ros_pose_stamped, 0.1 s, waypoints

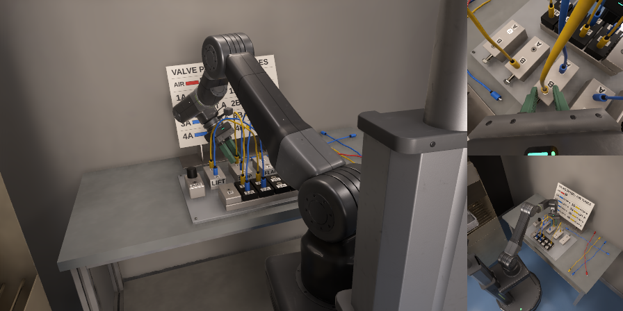R 630 129 66, -32 -44 -84, -81 59 0, 30. Base. Camera -451 244 523, 92 -9 -38, -13 -99 -7
pose: {position: {x: 0.6300, y: 0.1291, z: 0.0663}, orientation: {x: 0.434, y: -0.856, z: 0.130, w: 0.251}}
gripper: {position: 0.0301}
base: {forward: 0.0000, left: 0.0000, turn_left: 0.000}

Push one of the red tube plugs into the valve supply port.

pose: {position: {x: 0.6461, y: 0.1488, z: 0.1142}, orientation: {x: 0.435, y: -0.855, z: 0.128, w: 0.252}}
base: {forward: 0.0005, left: 0.0008, turn_left: 0.000}
